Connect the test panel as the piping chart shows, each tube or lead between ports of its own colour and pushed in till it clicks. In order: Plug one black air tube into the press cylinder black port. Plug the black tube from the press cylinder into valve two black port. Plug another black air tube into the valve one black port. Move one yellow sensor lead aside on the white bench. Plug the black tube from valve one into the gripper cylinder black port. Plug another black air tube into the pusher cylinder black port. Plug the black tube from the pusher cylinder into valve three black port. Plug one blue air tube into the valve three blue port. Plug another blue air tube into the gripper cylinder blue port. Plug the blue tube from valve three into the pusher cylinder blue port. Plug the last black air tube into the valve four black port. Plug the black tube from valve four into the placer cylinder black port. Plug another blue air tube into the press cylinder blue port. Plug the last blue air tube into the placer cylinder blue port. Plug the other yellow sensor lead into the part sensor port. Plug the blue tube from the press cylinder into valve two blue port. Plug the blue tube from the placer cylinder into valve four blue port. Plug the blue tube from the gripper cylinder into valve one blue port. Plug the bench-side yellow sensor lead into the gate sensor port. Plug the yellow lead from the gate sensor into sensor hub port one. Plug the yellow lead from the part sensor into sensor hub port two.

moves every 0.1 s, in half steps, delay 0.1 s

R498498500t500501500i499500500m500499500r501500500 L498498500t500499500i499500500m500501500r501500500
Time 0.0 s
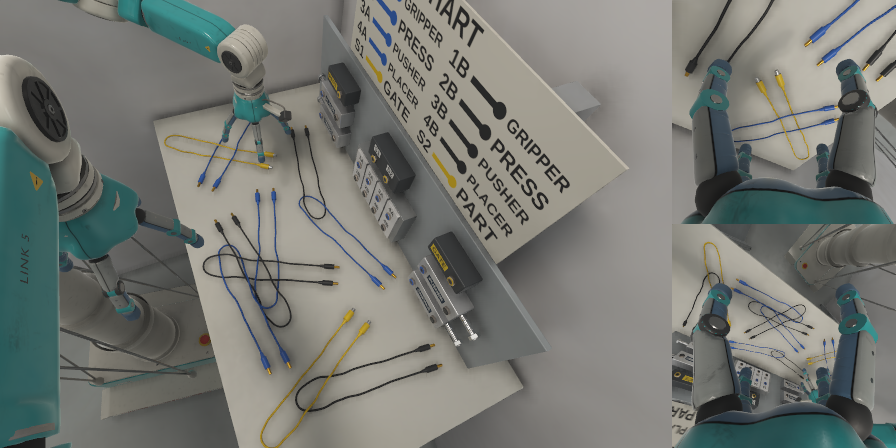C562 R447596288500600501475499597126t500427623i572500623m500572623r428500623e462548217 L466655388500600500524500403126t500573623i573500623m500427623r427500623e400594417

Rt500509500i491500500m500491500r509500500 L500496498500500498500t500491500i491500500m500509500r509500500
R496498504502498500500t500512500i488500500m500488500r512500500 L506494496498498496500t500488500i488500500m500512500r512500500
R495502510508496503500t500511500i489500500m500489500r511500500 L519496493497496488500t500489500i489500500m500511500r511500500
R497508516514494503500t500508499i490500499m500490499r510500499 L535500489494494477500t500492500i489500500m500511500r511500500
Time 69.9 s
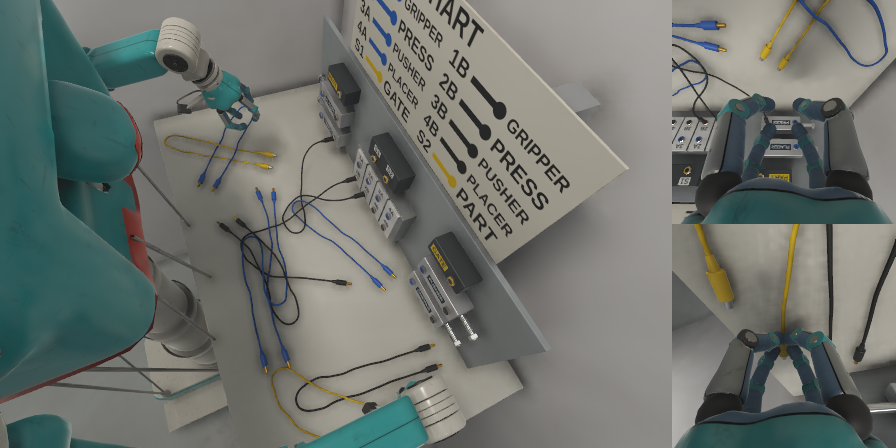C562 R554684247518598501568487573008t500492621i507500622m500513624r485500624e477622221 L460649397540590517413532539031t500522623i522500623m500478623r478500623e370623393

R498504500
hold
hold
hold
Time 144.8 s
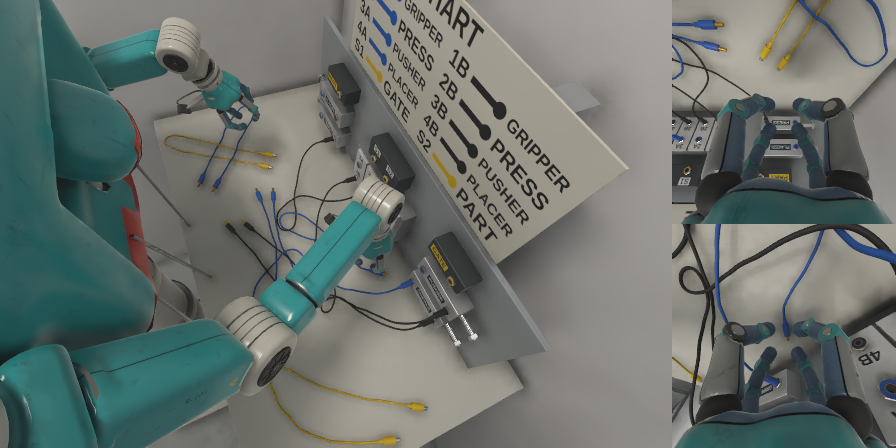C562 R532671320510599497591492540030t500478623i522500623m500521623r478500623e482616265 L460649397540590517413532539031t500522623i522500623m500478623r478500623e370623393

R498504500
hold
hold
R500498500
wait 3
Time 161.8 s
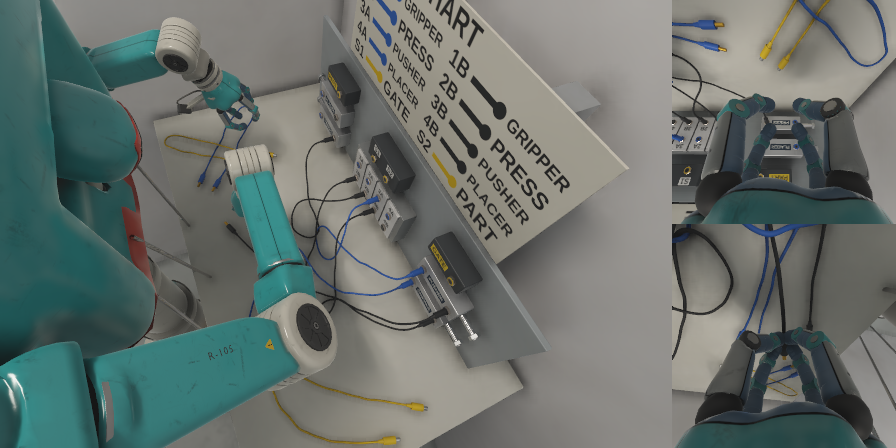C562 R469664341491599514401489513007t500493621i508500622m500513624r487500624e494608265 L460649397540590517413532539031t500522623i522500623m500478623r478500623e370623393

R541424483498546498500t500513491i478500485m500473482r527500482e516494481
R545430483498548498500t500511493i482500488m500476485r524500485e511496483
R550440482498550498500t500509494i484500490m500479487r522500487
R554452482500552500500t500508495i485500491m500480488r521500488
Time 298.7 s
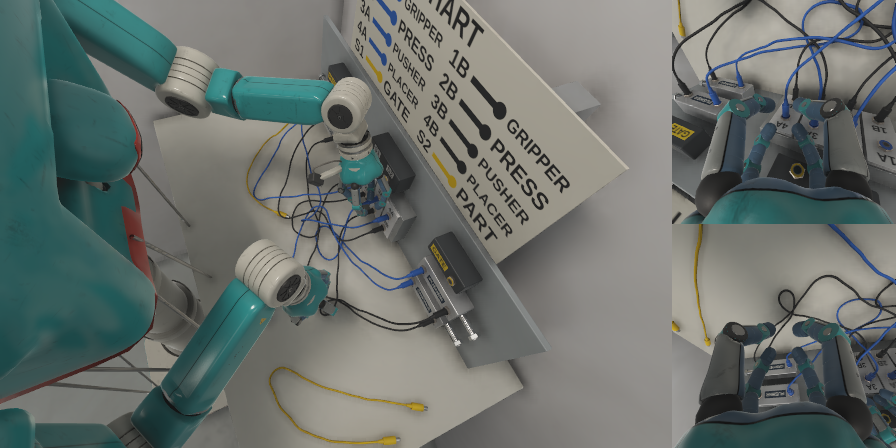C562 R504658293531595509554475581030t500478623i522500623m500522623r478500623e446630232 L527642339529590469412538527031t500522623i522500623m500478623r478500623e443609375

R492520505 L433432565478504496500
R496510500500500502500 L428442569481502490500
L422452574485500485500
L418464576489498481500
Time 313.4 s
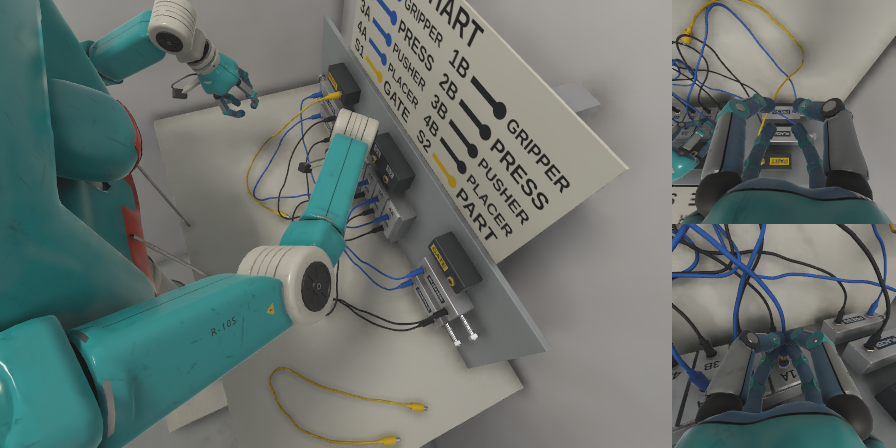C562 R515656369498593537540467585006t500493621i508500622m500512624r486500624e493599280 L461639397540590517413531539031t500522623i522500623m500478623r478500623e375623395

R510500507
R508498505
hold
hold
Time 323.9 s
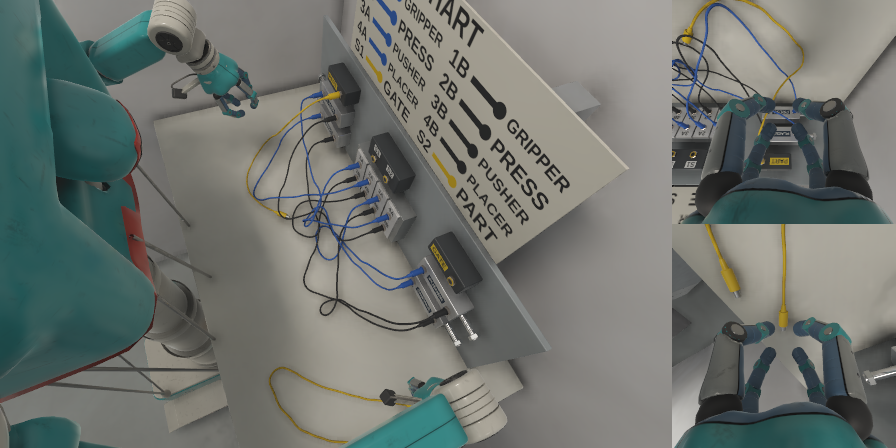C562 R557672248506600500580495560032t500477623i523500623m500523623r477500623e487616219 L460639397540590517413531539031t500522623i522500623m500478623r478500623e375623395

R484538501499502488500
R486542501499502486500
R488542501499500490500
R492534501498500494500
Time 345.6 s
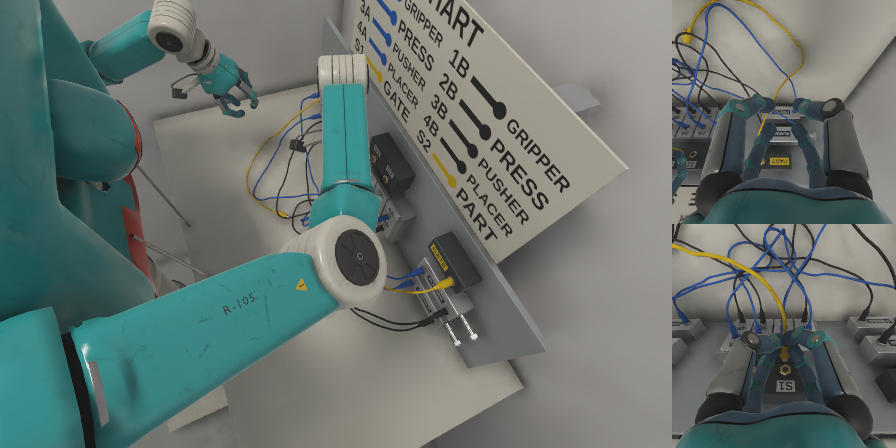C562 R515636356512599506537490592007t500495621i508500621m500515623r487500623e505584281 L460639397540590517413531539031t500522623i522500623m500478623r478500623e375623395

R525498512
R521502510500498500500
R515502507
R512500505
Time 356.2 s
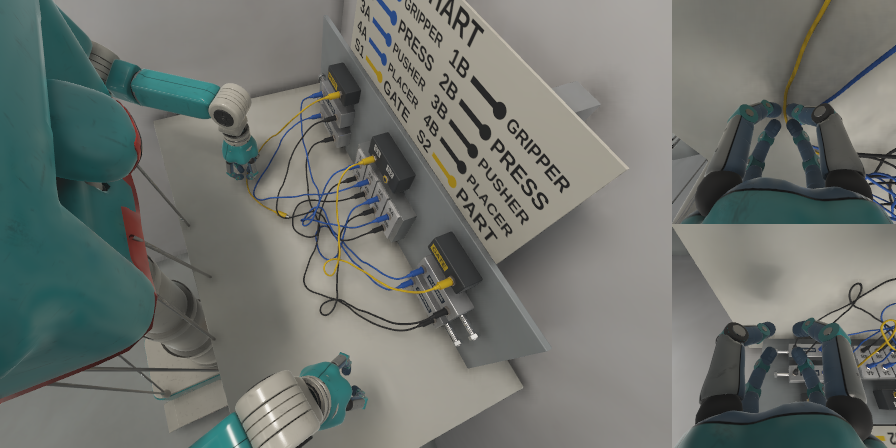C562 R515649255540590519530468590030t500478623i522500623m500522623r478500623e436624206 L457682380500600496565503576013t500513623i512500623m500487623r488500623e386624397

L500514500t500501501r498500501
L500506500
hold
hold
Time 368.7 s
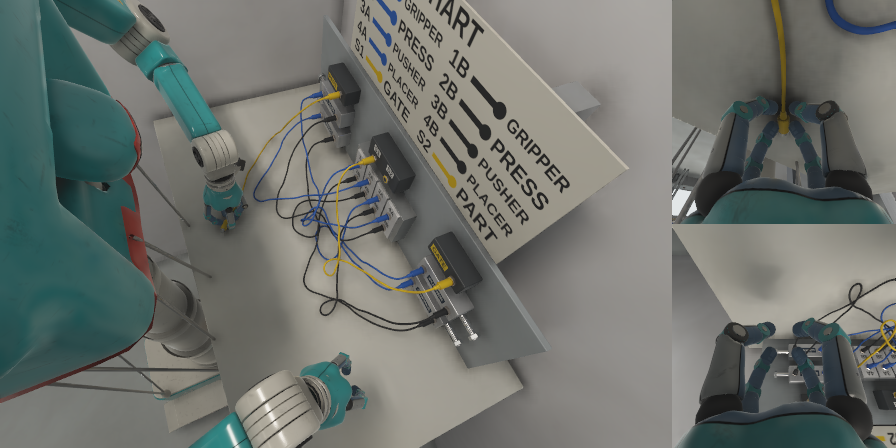C562 R515649255540590519530468590030t500478623i522500623m500522623r478500623e436623206 L450686347495598482589513544021t500517623i518500623m500483623r483500624e409612412

Lt500496500i496500500m500500499r501500500
Lt500496500i495500500m500499499
Lt500496500i495500500
Lt500496500i495500500
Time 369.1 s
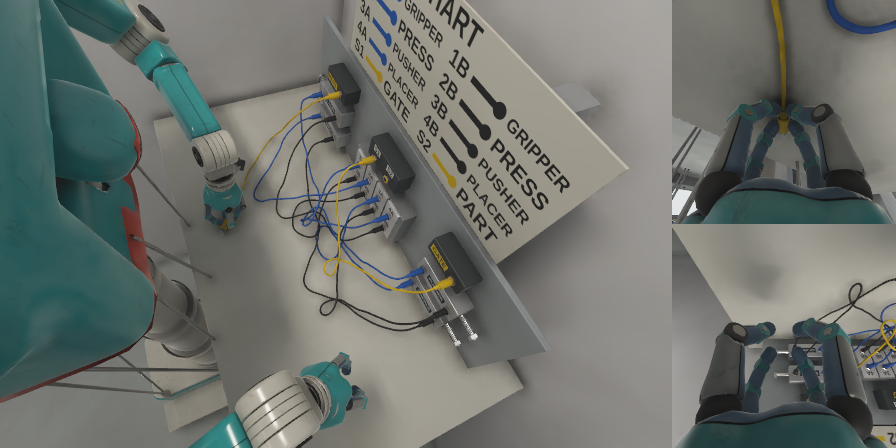C562 R515649255540590519529468590030t500478623i522500623m500522623r478500623e436623206 L449686347495598482589513544015t500512623i513500623m500483623r484500624e409612412

Lt500500499i499500499r503500499
Lt500494496i489500494m500510496r513500494
Lt500487492i480500488m500519490r522500488
Lt500484490i475500484m500524486r525500484
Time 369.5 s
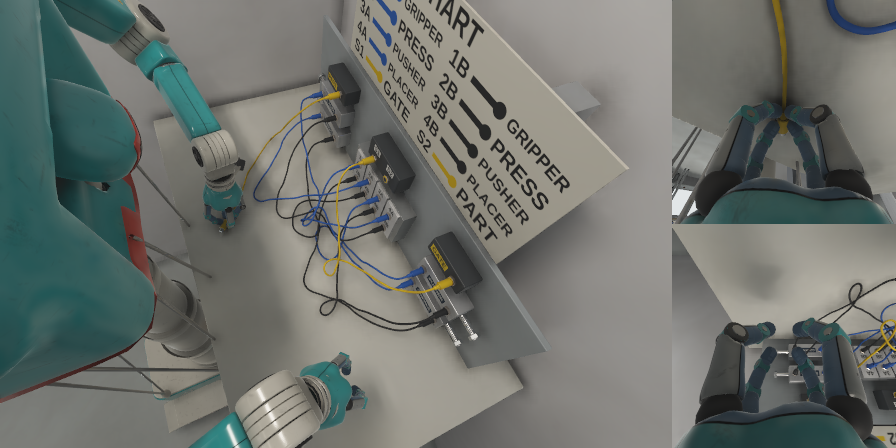C562 R515649255540590519529468590030t500478623i522500623m500522623r478500623e436623206 L449686347495598482589513544013t500510622i511500623m500484622r486500623e409612412

hold
Lt500488493i479500486
Lt500490494i482500488m500521488r522500486
Lt500489493i481500487m500522487r524500485
Lt500488493i480500486m500523486r525500484
hold
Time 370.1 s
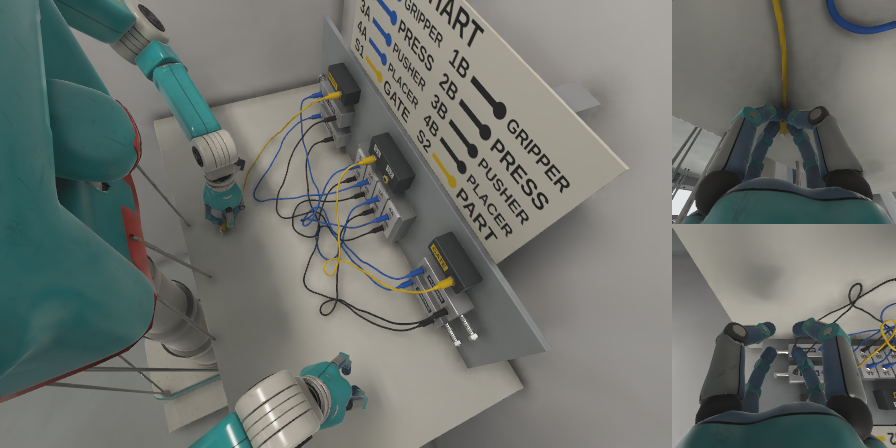C562 R515649255540590519529468590030t500478623i522500623m500522623r478500623e436623206 L449685347495598482589513544009t500506621i508500622m500484622r486500623e409612412

hold
L500490500
L502478498
L508450497498500500500t500493496i486500492m500517492r518500490
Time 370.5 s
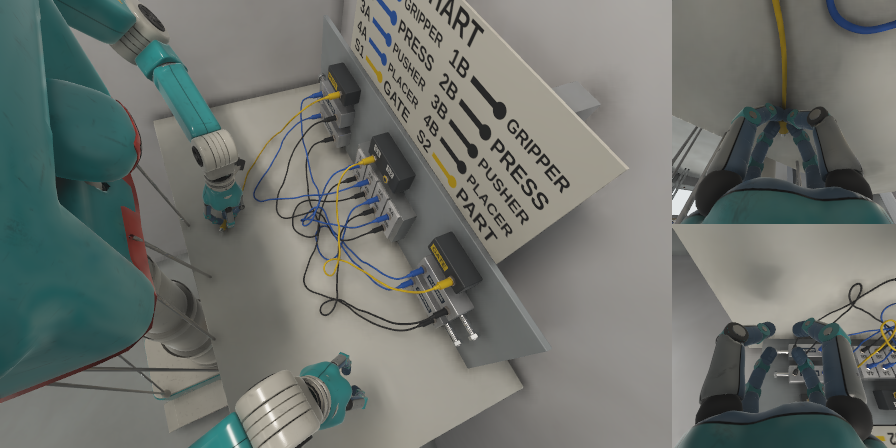C562 R515649255540590519529468590030t500478623i522500623m500522623r478500623e436623206 L449685347495598482589513544008t500506621i508500622m500484622r487500623e409612412

L514424497
L524402496496500500500i486500491m500517491
L531392492496498500500i485500491e533476513
L537392491496494500500t500491494i483500489m500519489r521500487e538478507
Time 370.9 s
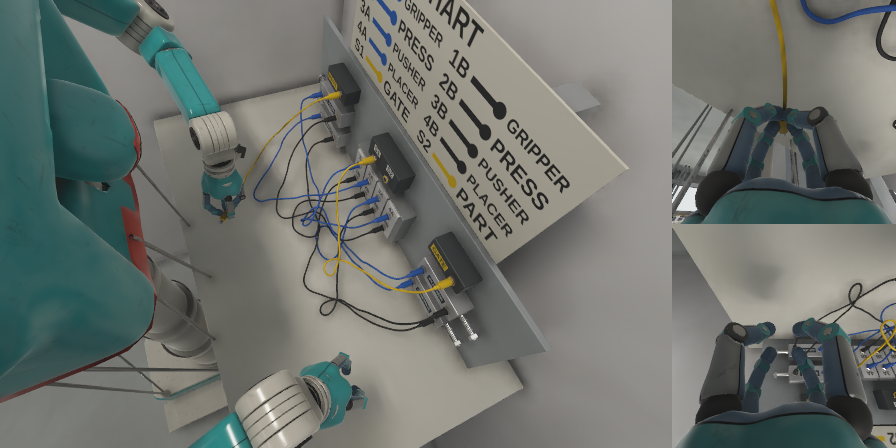C562 R515649255540590519529468590030t500478623i522500623m500522623r478500623e436623206 L453670347495598481589513544009t500506621i508500622m500484623r487500623e413608415

L543396491496486502500t500489493i481500487m500522487r523500485e542478501
L547402490496478502500t500491494i483500489m500519489r521500487
L549410490496472502500t500492496i485500491m500517491r519500490
L553418492496466502500
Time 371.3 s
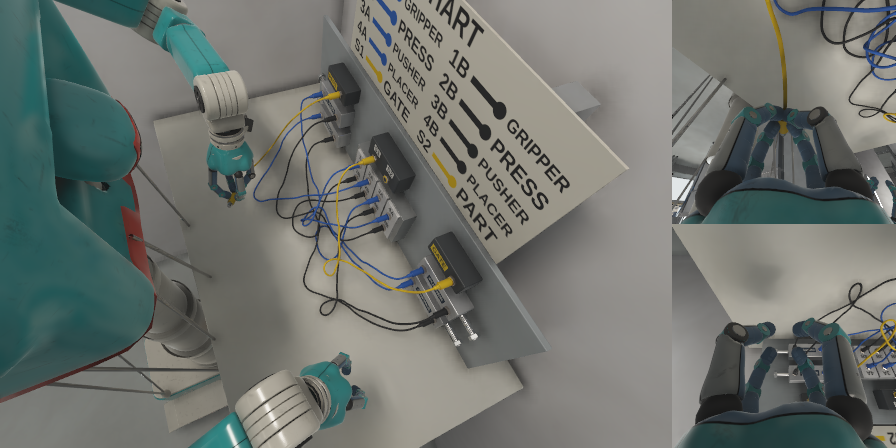C562 R515649255540590519529468590030t500478623i522500623m500522623r478500623e436623206 L462648345497597477584515552008t500506621i508500622m500484623r487500623e422603416

L557426492496462502500
L557436492496458500500t500492495r519500489
L559444491496454500500
L559454493496452502500
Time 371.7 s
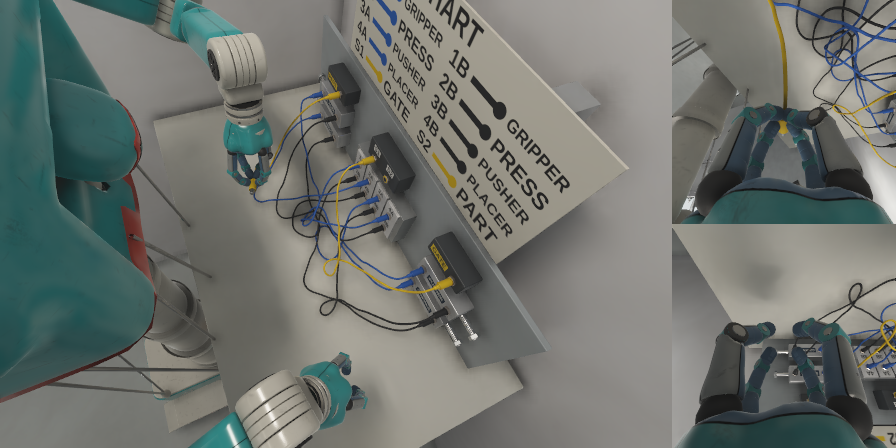C562 R515649255540590519529468590030t500478623i522500623m500522623r478500623e436623206 L474632343503597474566518573008t500506621i508500622m500484623r487500624e431600413

L559462493496450502500
L557470492496450502500e528502470
L557476494498448502500e527502468
L554484496498446504500e525502468
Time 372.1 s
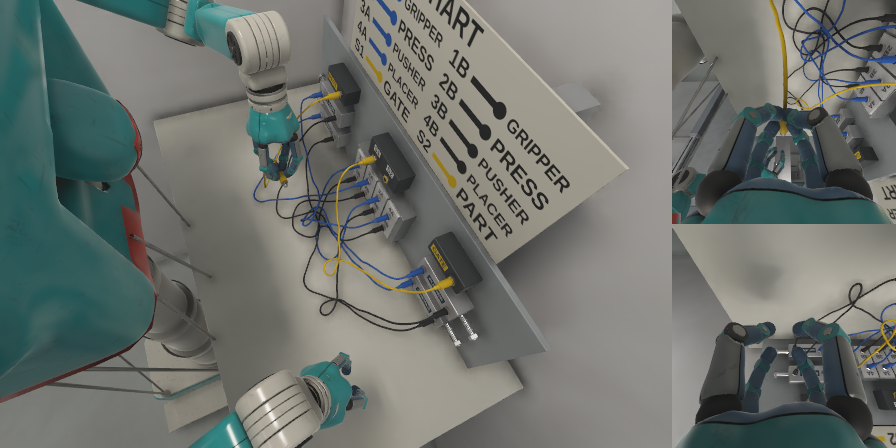C562 R515649255540590519530468590030t500478623i522500623m500522623r478500623e436624206 L485625341510596473540521589008t500506621i508500622m500484623r487500624e438599408

L555490494498446504500
L552498496500446504500
L552502498500444504500
L548508498500444504500
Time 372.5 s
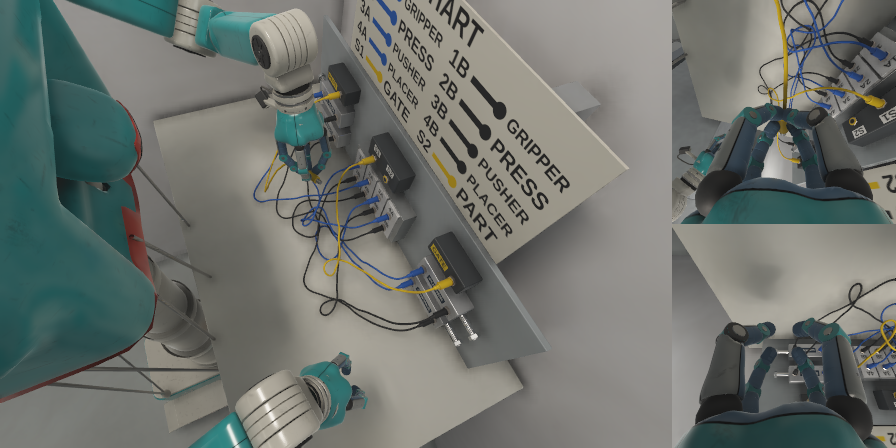C562 R515649255540590519530468590030t500478623i522500623m500522623r478500623e436624206 L499622340517596478496523597008t500506621i508500622m500484623r487500624e444599400

L546510498502444506500
L544514499504444506500
L540518499504442506500
L536522501506442506500
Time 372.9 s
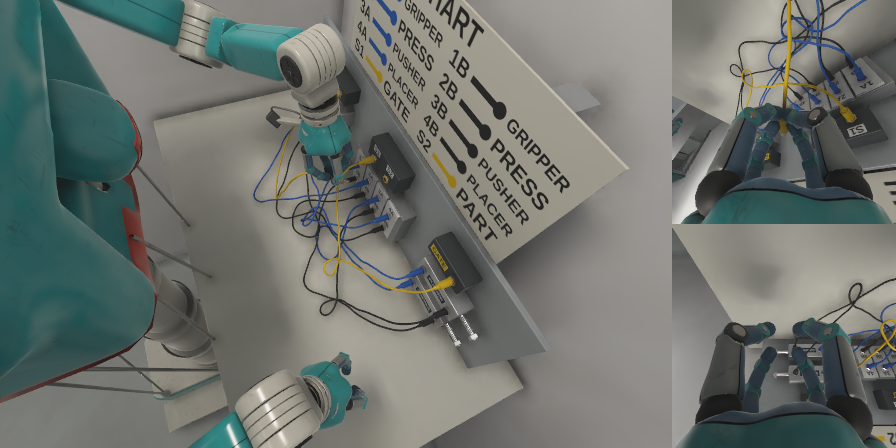C562 R515649255540590519530468590030t500478623i522500623m500522623r478500623e436624206 L510625340520597487455521587008t500506621i508500622m500484623r487500624e448598392

L534524503508444507500
L530526504508446507500
L526526504508448507500
L522522506506456504500
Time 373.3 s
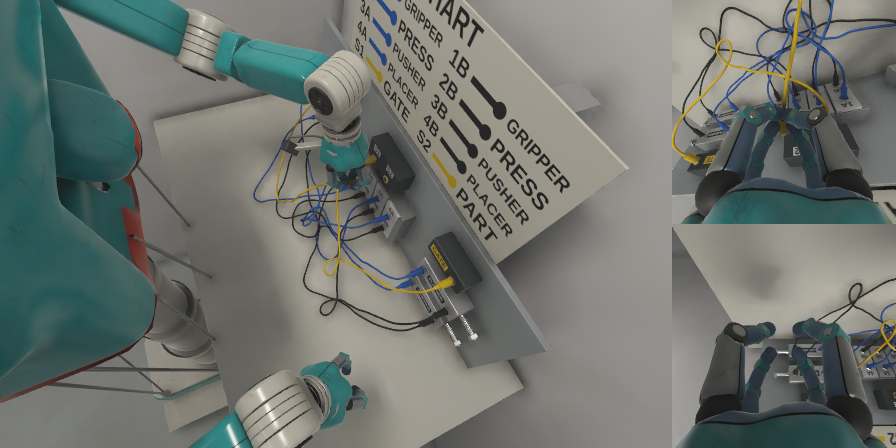C562 R515649255540590519530468590030t500478623i522500623m500522623r478500623e436624206 L517631341517599499422514561008t500506621i508500622m500484623r487500624e452597383

L516518505504466500500
L510512505502478500500
L504506502500490500500
hold
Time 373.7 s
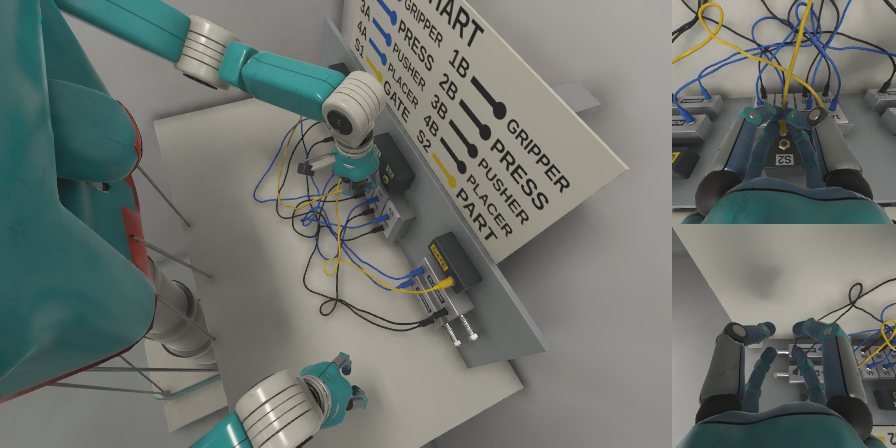C562 R515649255540590519530468590030t500478623i522500623m500522623r478500623e436624206 L521636342514599507408510539008t500506621i508500622m500484623r487500624e454596378

hold
hold
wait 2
L512496505498500502500
L525496510
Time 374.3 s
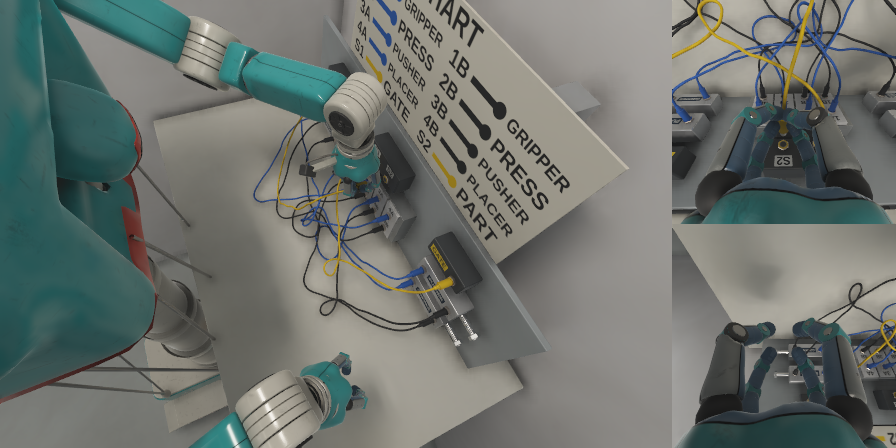C562 R515649255540590519530468590030t500478623i522500623m500522623r478500623e436624206 L521636342514599507408510538008t500506621i508500622m500484623r487500624e454596378

L531498512498502502500
L529500512498502502500
L523502510
L517502507498500500500
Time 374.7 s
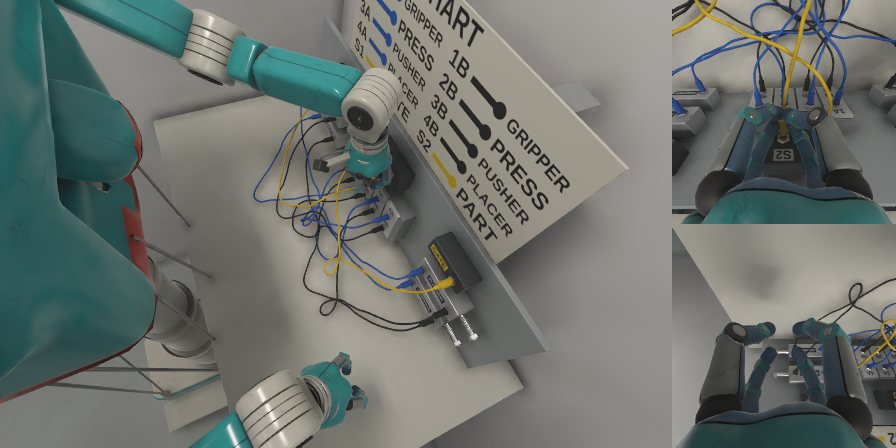C562 R515649255540590519530468590030t500478623i522500623m500522623r478500623e436624206 L527636345512599505408509539008t500506621i508500622m500484623r487500624e457592377

L512500505
L510496503t500491495i483500490m500519490r520500488
Lt500489493i481500488m500521488r523500486
Lt500488492i479500486m500523486r525500484
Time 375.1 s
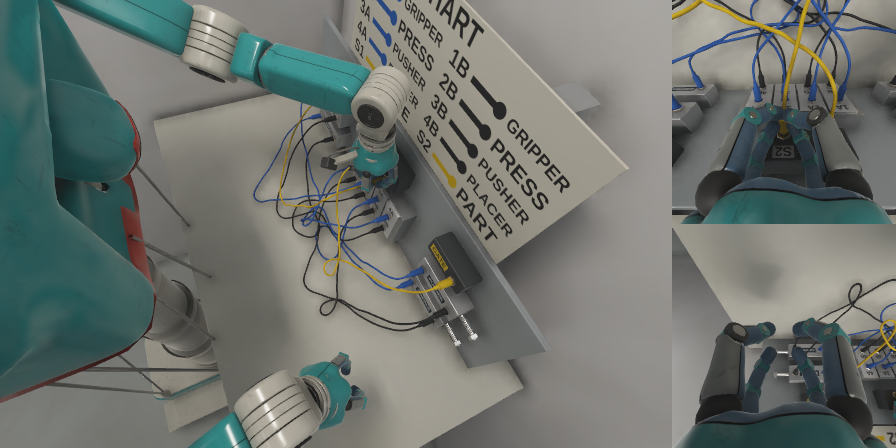C562 R515649255540590519529468590030t500478623i522500623m500522623r478500623e436624206 L530637346511599504408509538008t500506621i508500622m500484623r487500624e459590375

L506498502t500487492i478500485m500524485r526500483
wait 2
L510496503
L512496505
L515494507
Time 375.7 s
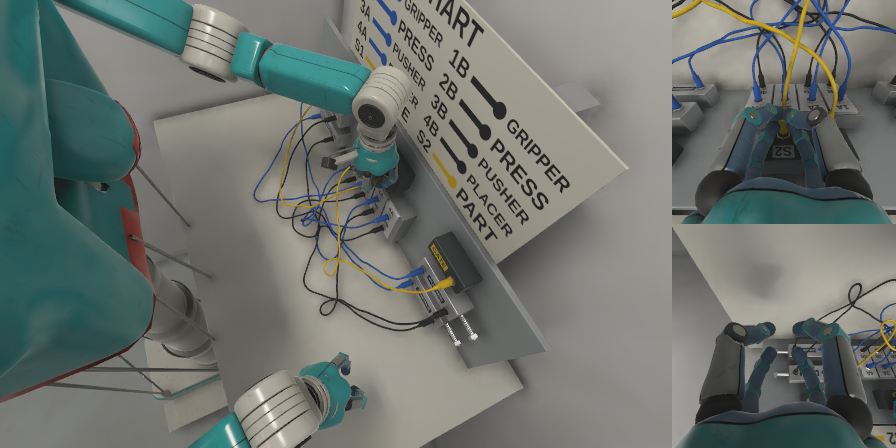C562 R515649255540590519529468590030t500478623i522500623m500522623r478500623e436624206 L530637346511599504408509538008t500506621i508500622m500485623r487500624e459590375

L519494508
L521494510
L519494510
hold
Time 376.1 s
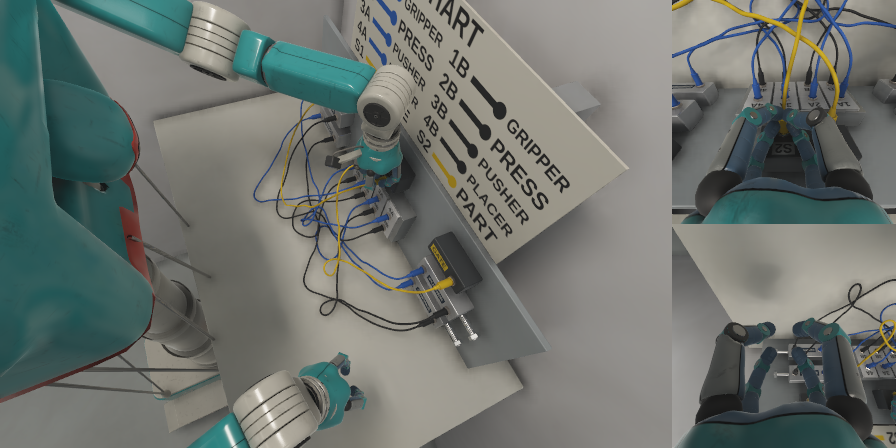C562 R515649255541589519529468590030t500478623i522500623m500522623r478500623e436624206 L531637347510599503408508538008t500506621i508500622m500485623r487500624e460588374

hold
hold
L519494510
L523494510
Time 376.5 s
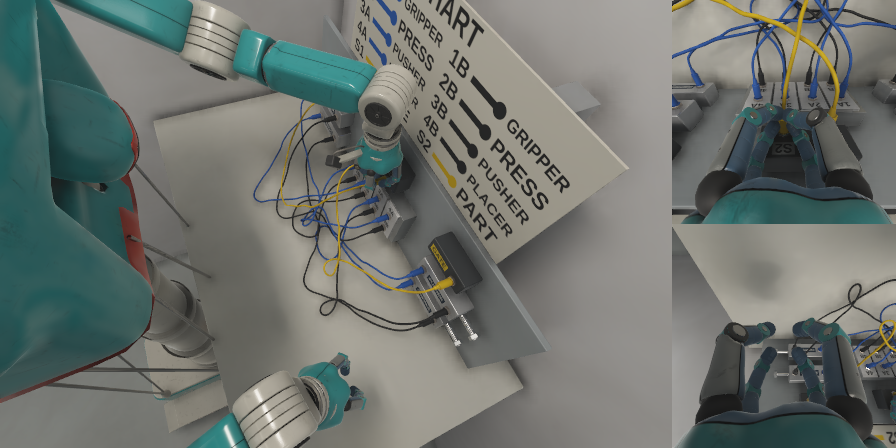C562 R515649255541589519529468590030t500478623i522500623m500522623r478500623e436624206 L531637347510599503408508538008t500506622i508500622m500485623r487500624e460588374

hold
hold
hold
L513494507
L504494502
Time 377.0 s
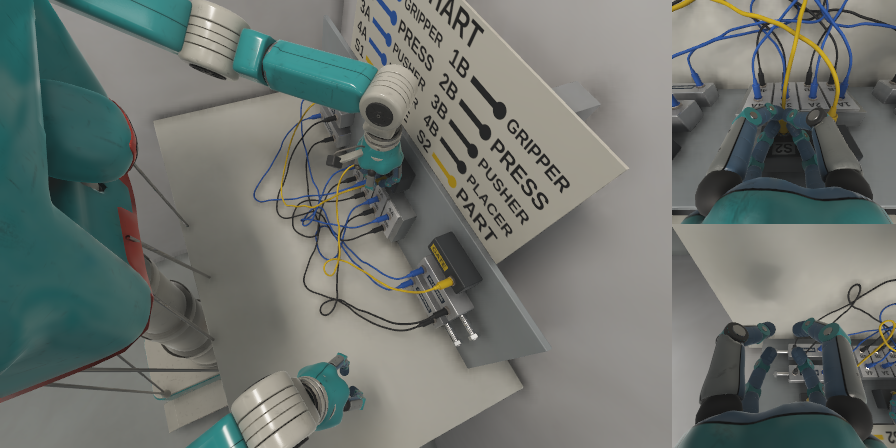C562 R514649255541589519529468590030t500478623i522500623m500522623r478500623e436624206 L531637347510599503408508538008t500506622i509500623m500485623r487500624e461587374

hold
L504494502
hold
hold
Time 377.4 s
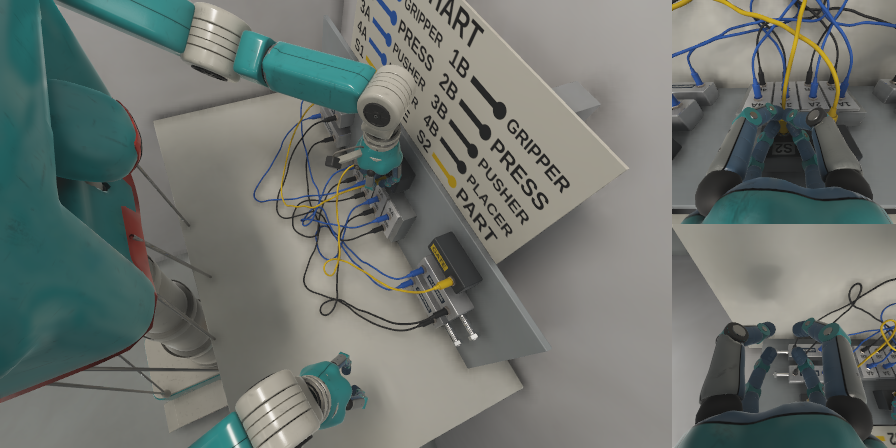C562 R515649255540590519529468590030t500478623i522500623m500522623r478500623e436624206 L531637347511599504408509538008t500506622i509500622m500485623r487500624e460589375

L504496502
L502496502502500494500
L502496502503500492500
L502496502502500494500
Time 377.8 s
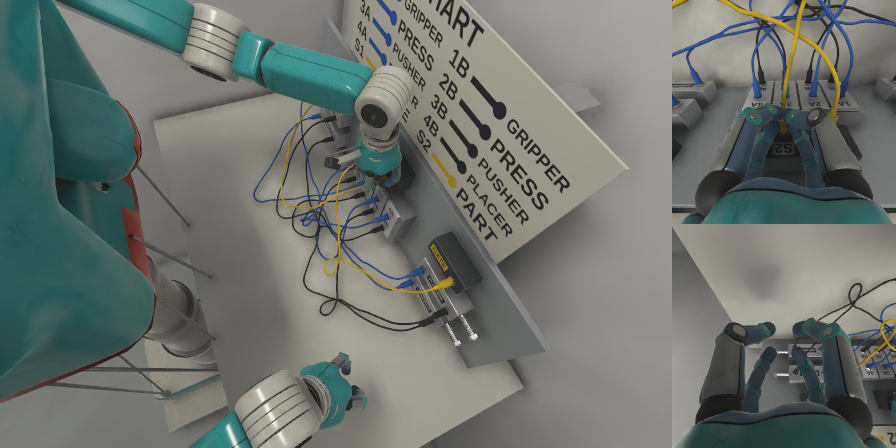C562 R515649255540590519529468590030t500478623i522500623m500522623r478500623e436624206 L531637347513599504408510538008t500506621i508500622m500485623r487500624e459589375

L502496502502500496500
hold
hold
L506496502
L508496505
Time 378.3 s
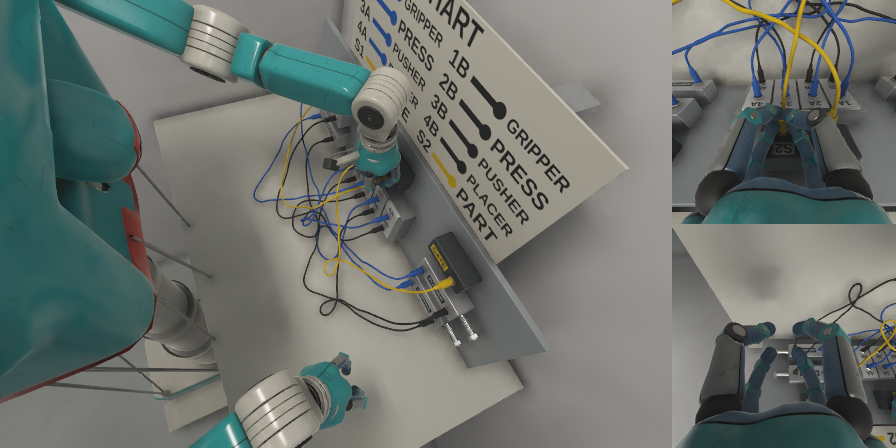C562 R515649255540590519529468590030t500478623i522500623m500522623r478500623e436624206 L531637347514599505408511539008t500506621i508500622m500485623r487500624e459590376

L510496505
L511496507
L513496507
L515496507
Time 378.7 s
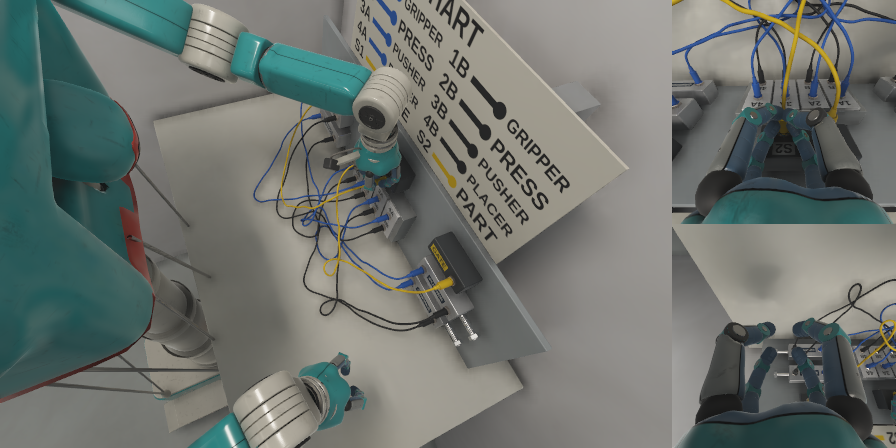C562 R515649255541589519529468590030t500478623i522500623m500522623r478500623e436624206 L531637347514599505408511539008t500506622i508500622m500485623r487500624e459590375

hold
hold
L519496510
L521496510
L521496512
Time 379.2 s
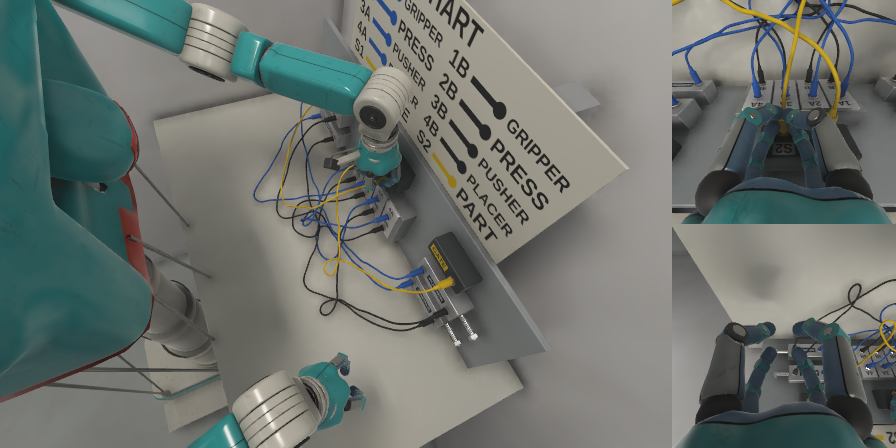C562 R514649255541589519529468590030t500478623i522500623m500522623r478500623e436624206 L531637347513599505408510539008t500506622i509500622m500485623r487500624e459589375

hold
hold
L511496507
L504496502
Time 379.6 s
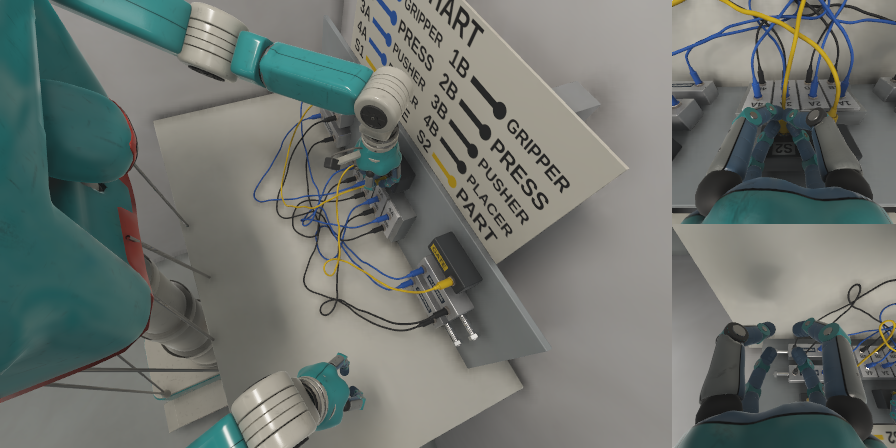C562 R514649255541589519529468590030t500478623i522500623m500522623r478500623e436624206 L531637347513599505408510539008t500506622i509500623m500485623r487500624e460589375

L502496502
hold
hold
L504494502
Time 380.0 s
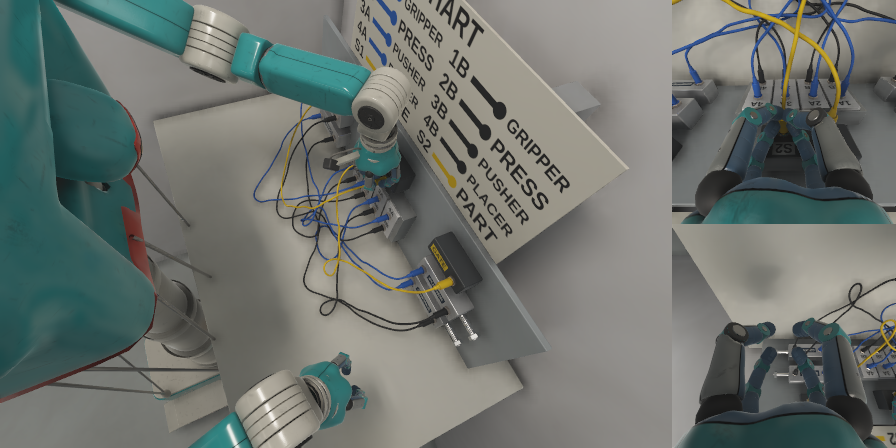C562 R515649255540590519529468590030t500478623i522500623m500522623r478500623e436624206 L531637346514599505408511538008t500506621i508500622m500485623r487500624e459590376

L508494505
L510492505
L512492505
L513492507
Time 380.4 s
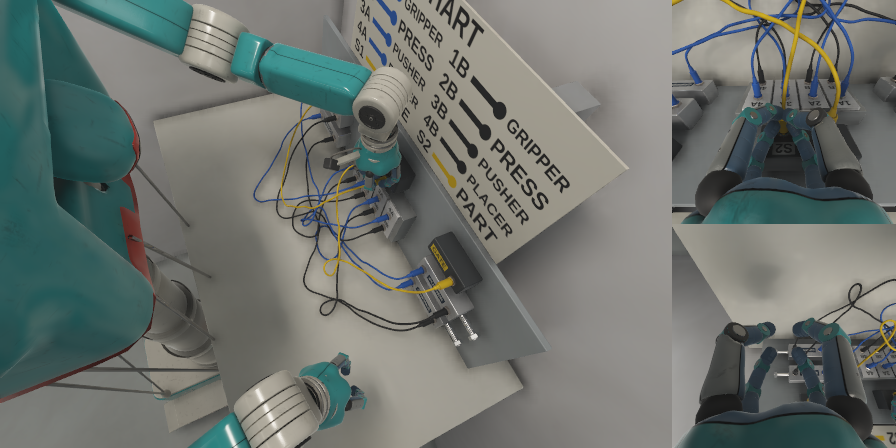C562 R515649255540589519529468590030t500478623i522500623m500522623r478500623e436624206 L531637347514599505408511539008t500506621i508500622m500485623r487500624e459590375

L515492507
hold
hold
hold
L519492510
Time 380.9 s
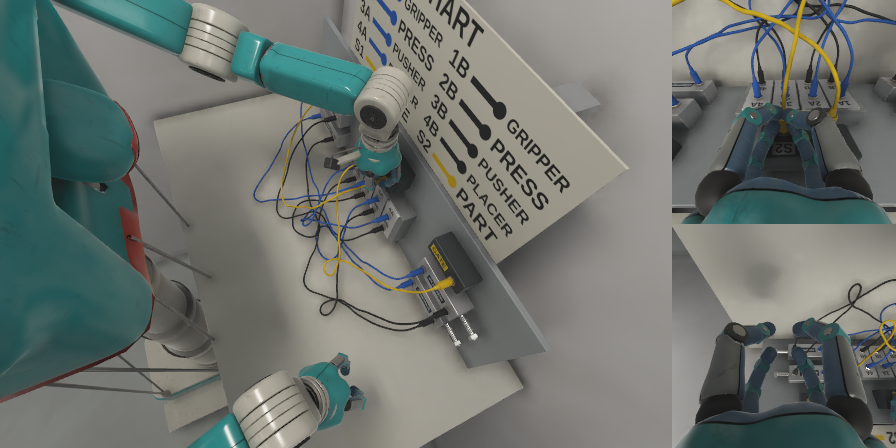C562 R515649255541589519529468590030t500478623i522500623m500522623r478500623e436624206 L531637347513599505408510539008t500506622i508500622m500485623r487500624e459589375

L521492510
hold
hold
hold
L506494502
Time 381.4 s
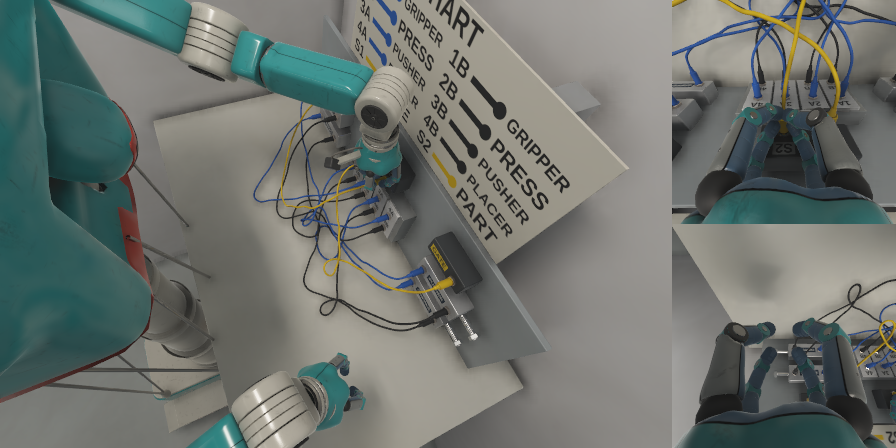C562 R514649255541589519529468590030t500478623i522500623m500522623r478500623e436624206 L531637347513599505408510539008t500506622i509500623m500485623r487500624e460589375

L492496495
L490498495
hold
hold
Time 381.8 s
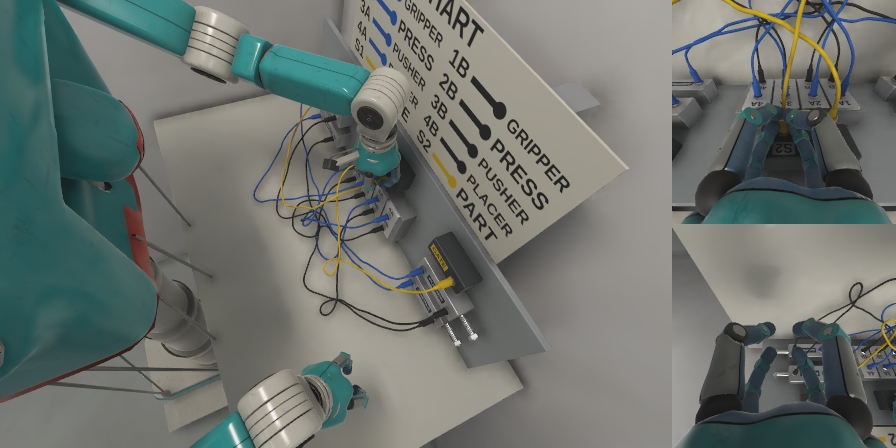C562 R516649255540590519530468590030t500478623i522500623m500522623r478500623e436624206 L531637346515599505408512538008t500506621i508500622m500485623r487500624e458591376

hold
L496498498m500524485
L498496498t500494495i486500490m500518490r519500488
Lt500506500i501500498m500504497r504500496
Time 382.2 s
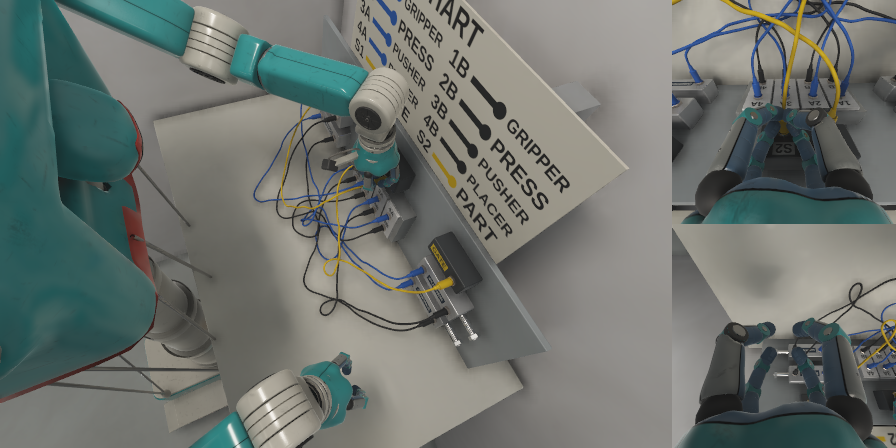C562 R515649255540590519530468590030t500478623i522500623m500522623r478500623e436624206 L531637346515599505408512538007t500506621i508500622m500485623r487500624e458591376

L496496498t500515502i512500501m500495500r493500499
L492494495t500516502i514500501m500493500r491500499
L488490495t500513502i514500502m500492501r491500500
L484474497494500500500t500505501i507500501m500495501r495500501
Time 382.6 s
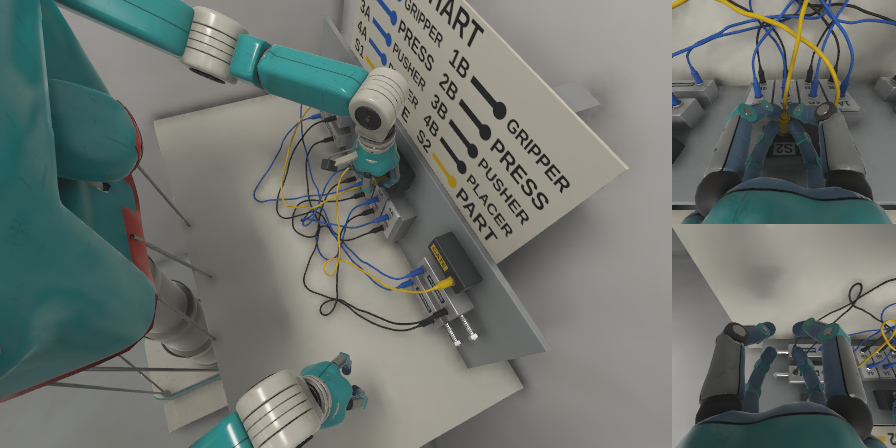C562 R515649255540590519530468590030t500478623i522500623m500522623r478500623e436624206 L530636346515599505408512539022t500518623i515500622m500482622r482500623e458591376

L478458500486502499500t500501500i502500500m500498500r499500500
L467446507472502498500t500499500
L459440517458502497500
L450446528450502492500
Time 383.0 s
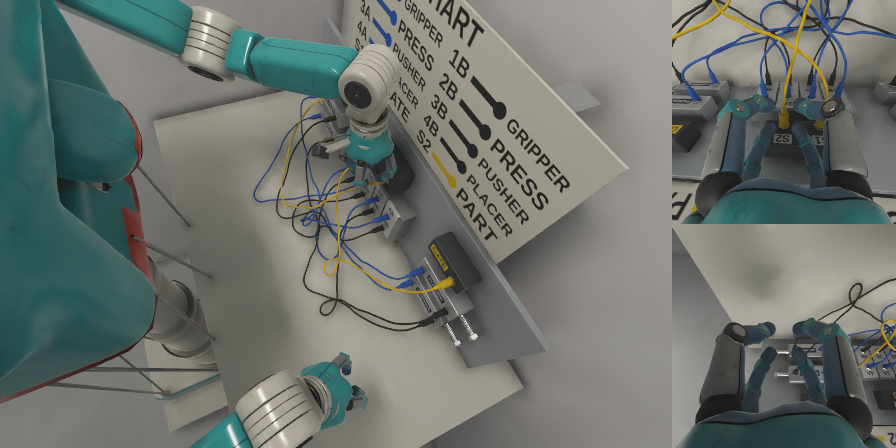C562 R515649255540590519529468590030t500478623i522500623m500522623r478500623e436624206 L526629346516599494409517538031t500522623i522500623m500478623r478500623e455594381

L443456536451504488500
L436468543453504484500
L432476547457502481500
L426482552464498475500
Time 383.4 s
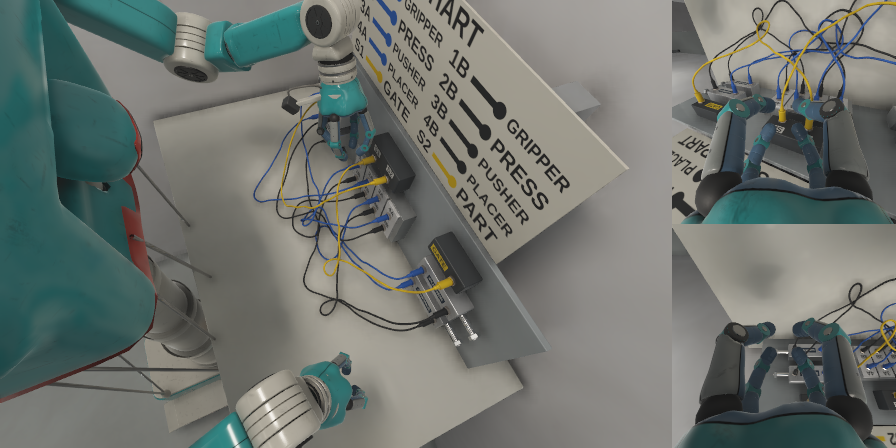C562 R515649255540590519529468590030t500478623i522500623m500522623r478500623e436624206 L514619352523588460412537530031t500522623i522500623m500478623r478500623e441606393

L421488556470496472500
L417496560478494470500
L415504560486494469500e369544504
L415510562494492469500e364536493
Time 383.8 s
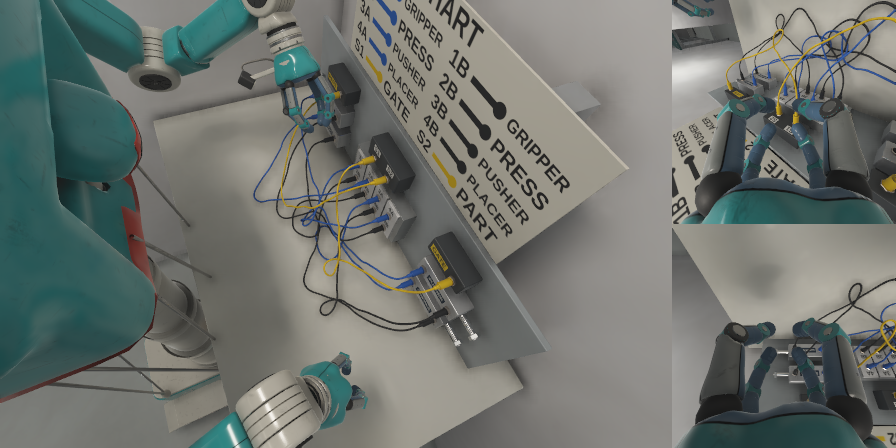C562 R515649255540590519529468590030t500478623i522500623m500522623r478500623e436624206 L498616365541571442422560517031t500522623i522500623m500478623r478500623e416618399

L413514561500490470500e363526485
L415520562508488473500e365514481
L415526562514486477500e369504476
L419530560522486482500e378496470
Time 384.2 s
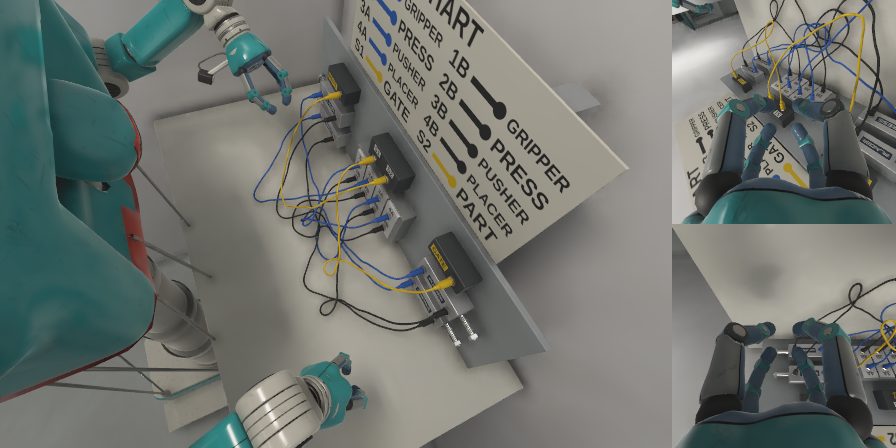C562 R515649255540590519529468590030t500478623i522500623m500522623r478500623e436623206 L480619378560559446436576512031t500522623i522500623m500478623r478500623e386624396

L421534558527486488500e388488467
L427538557530486496500e402482468
L432542551534486503500e418480470
L440544545539486511500
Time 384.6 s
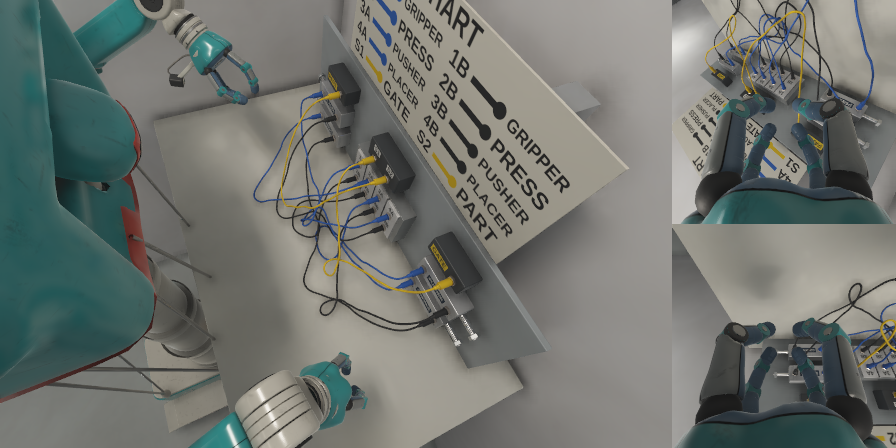C562 R515649255540590519529468590030t500478623i522500623m500522623r478500623e436623206 L463627392571561465442579520031t500522623i522500623m500478623r478500623e362622390

L449546540541486519500
L459548535540486527500
L468548528538486533500
L478544518533488535500e518510497
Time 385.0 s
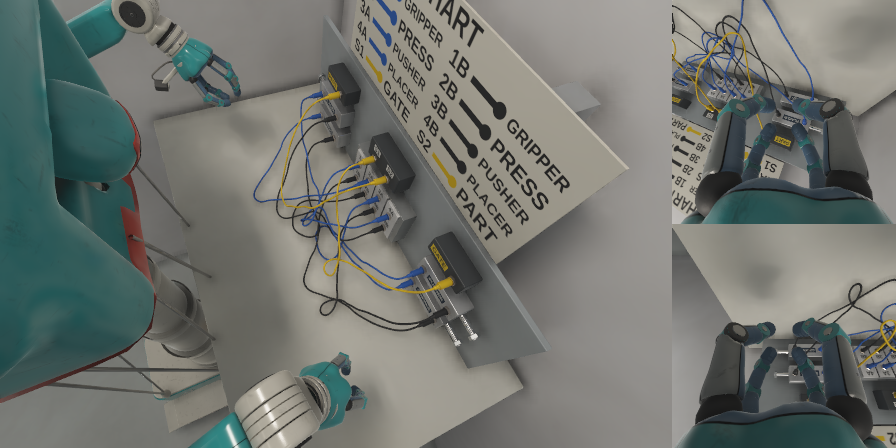C562 R515649255540590519529468590030t500478623i522500623m500522623r478500623e436623206 L452638401564576492430562535031t500522623i522500623m500478623r478500623e351618386

L489538513528490532500e530514498
L495530508520492526500
L500522502515494517500
L500512500507498511500
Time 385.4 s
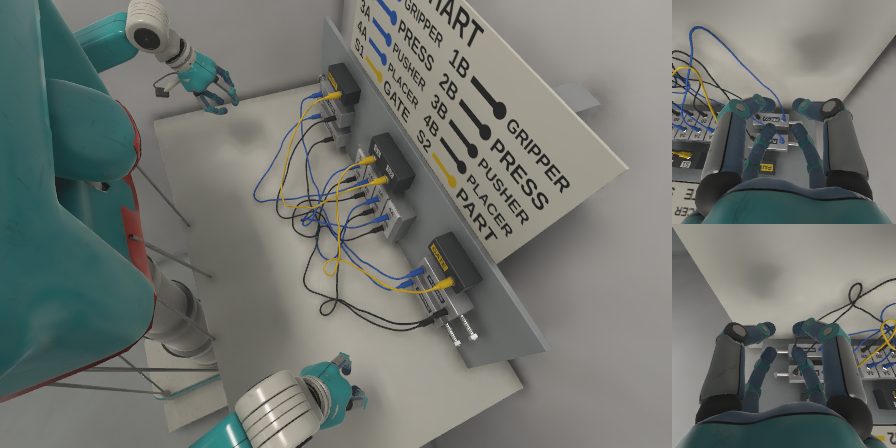C562 R515649255540590519529468590030t500478623i522500623m500522623r478500623e436623206 L448647405545588513416537539031t500522623i522500623m500478623r478500623e356620386

L500504500
L500500500
hold
L500498500502500500500
